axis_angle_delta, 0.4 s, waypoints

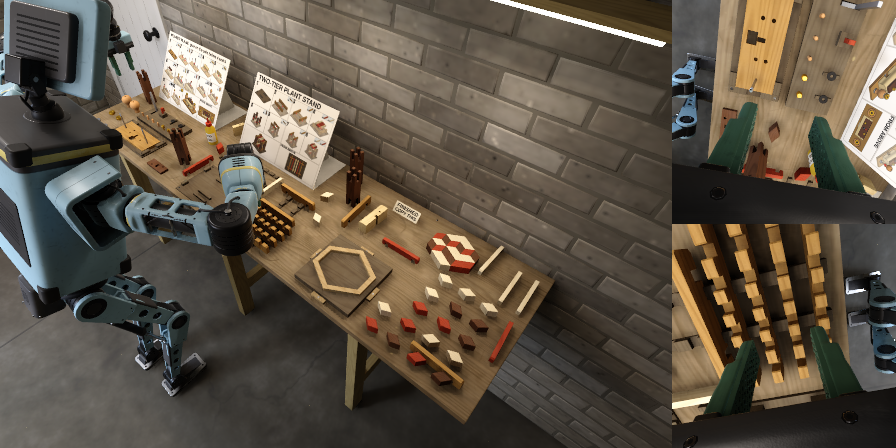R 394 -332 113, -1 0 -100, -100 0 1, 44. L 465 412 302, 0 0 -100, 100 0 0, 44. Base. Camera -150 -1157 1076, 51 44 -74, 65 -76 0

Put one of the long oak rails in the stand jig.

right position: -0.3 -0.2 0.1; rotation: 0.47 -0.88 -0.01 0.3
left position: -0.4 -0.2 0.2
base: -0.1 0.0 0.0
